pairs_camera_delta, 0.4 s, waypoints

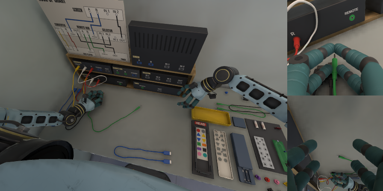R 199 21 606, -49 44 75, -16 80 -57, 50, tips 18 -33 131, 19 33 131, -19 33 131, -19 -33 131. L -266 -4 720, 45 -51 74, 82 57 -11, 0, tips 19 4 132, 19 -7 133, -19 -11 132, -19 10 132. Base. Head 17 54. Camera 1422, 0 -58 -82

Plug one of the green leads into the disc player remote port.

R: position x=+0 y=+0 z=+0 grip=+1 thumb thumb_x=+0 thumb_y=+1 thumb_z=+0 index index_x=+0 index_y=+0 index_z=+0 middle middle_x=+0 middle_y=+0 middle_z=+0 ring ring_x=+0 ring_y=+0 ring_z=+0 | L: position x=-1 y=-1 z=+1 rotation rx=+0.0 ry=-0.2 rz=-0.3 thumb thumb_x=+0 thumb_y=-4 thumb_z=-2 index index_x=+0 index_y=+8 index_z=-4 middle middle_x=+0 middle_y=+8 middle_z=-3 ring ring_x=+0 ring_y=-6 ring_z=-3 | base forward=+0 left=+0 turn_left=+0.0
